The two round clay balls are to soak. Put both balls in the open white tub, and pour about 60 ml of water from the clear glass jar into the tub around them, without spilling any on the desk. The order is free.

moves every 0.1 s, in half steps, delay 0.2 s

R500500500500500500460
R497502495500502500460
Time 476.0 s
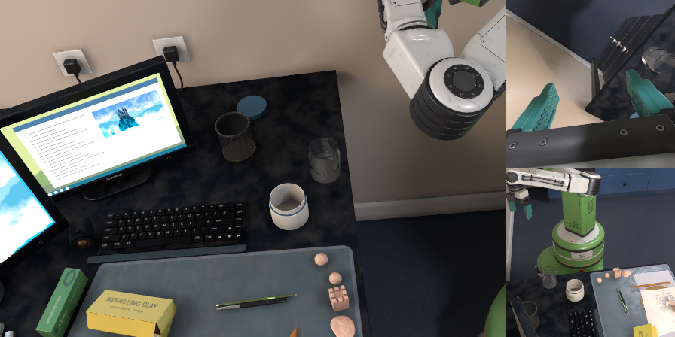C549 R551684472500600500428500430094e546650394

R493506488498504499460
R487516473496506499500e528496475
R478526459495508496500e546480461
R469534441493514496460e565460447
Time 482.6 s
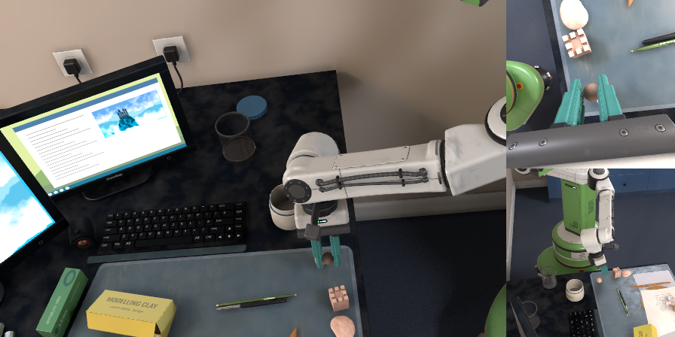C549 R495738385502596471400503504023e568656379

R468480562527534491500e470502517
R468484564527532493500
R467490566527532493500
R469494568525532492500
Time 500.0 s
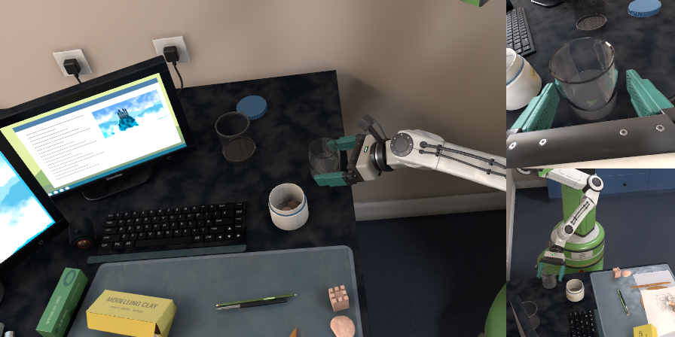C549 R499745450416542534537500593094e605688378

hold
R500498500500500500460
R500500500500500500460
R500500500500500500460
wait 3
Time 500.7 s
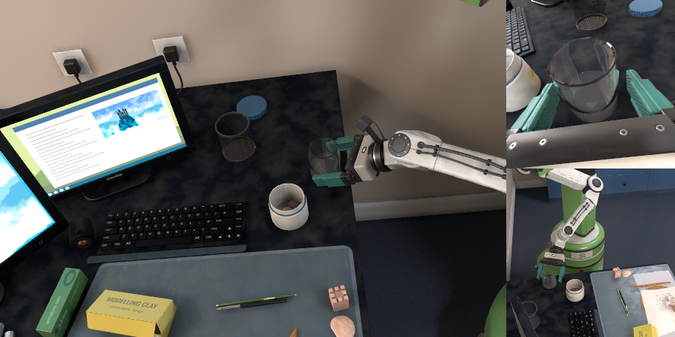C549 R498745450416542534537500593094e605688378

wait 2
R500498500500500500460
R500498500500500500460
R500500500500500500460
R500500500500500500490
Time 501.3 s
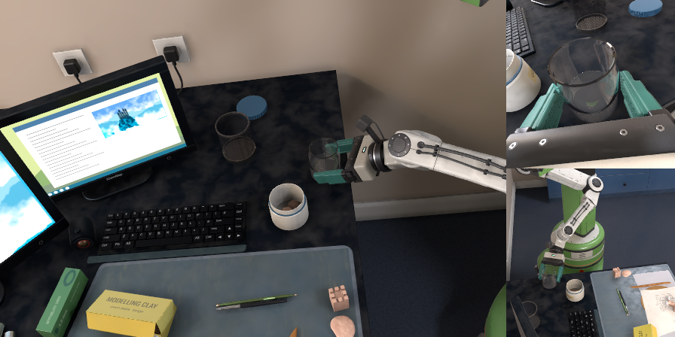C549 R498745450416542534537500593070e605687378

R500500500500500500490
R502500501500500500490
R500498500
R500494500
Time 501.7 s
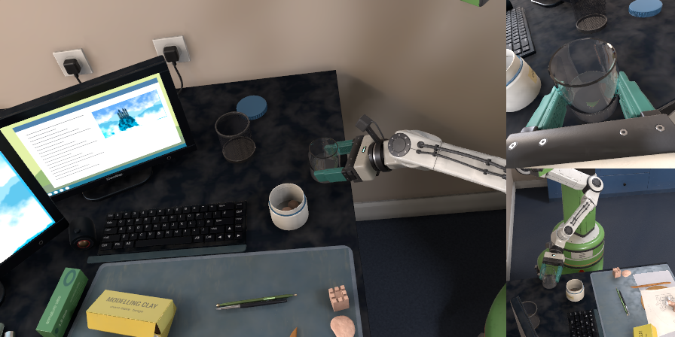C549 R498745450416542534537499593068e605687378

R500486500
R500478500500500500500
R497472497499496496500
R494468492500492492500
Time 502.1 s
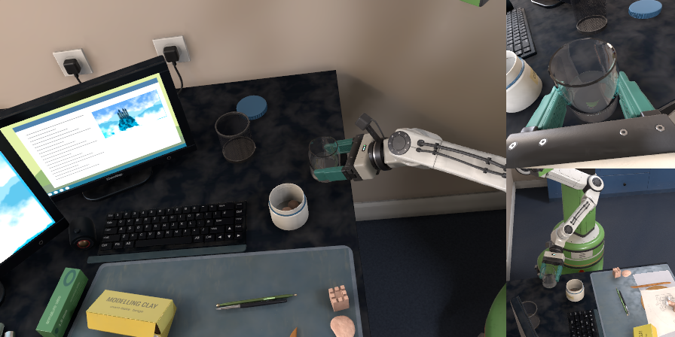C549 R498743450416543534537499593068e604686377

R491466487501488488500
R490466485504484487500e481476493
R488470482503480482500
R486474477504476478500
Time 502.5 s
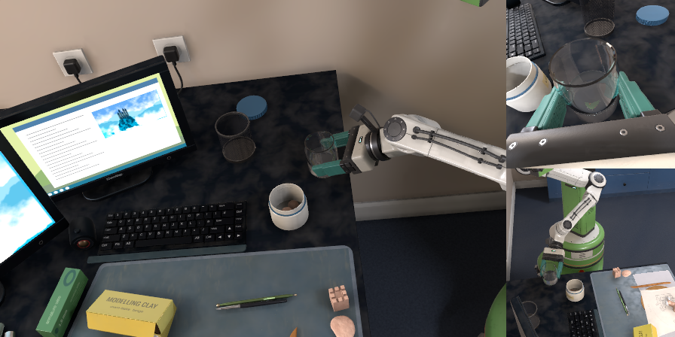C549 R497736448417549527529496596068e600679375

R484474477503474476500
R486478477503474476500
R488480478502476478500
R488482478502476478500
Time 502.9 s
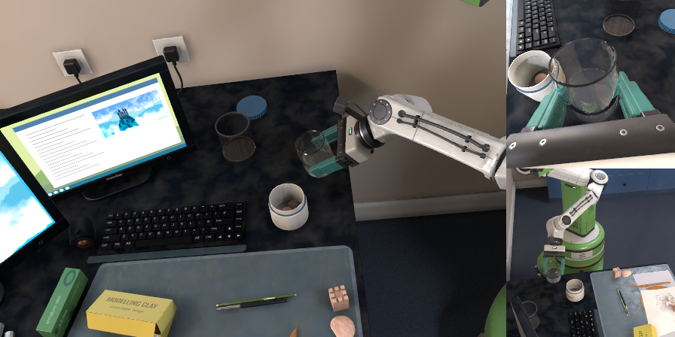C549 R494731443423563514509490599068e591672374

R489486480505474476500e460484508
R490490483505474476500
R492494485502476478500
R492496485502478478500
